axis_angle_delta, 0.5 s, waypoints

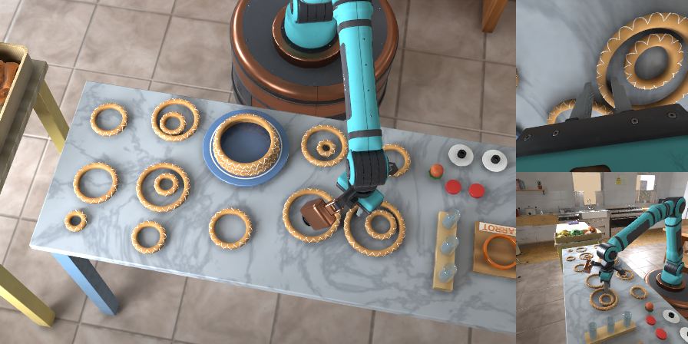R 773 320 19, 0 0 -100, 46 89 0, 29. Camera 1485 315 1620, -41 -15 -90, -33 95 -1

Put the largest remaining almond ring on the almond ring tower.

position: 0.0 0.0 -0.4; rotation: -0.10 0.12 -0.99 0.5; gripper: 2.3
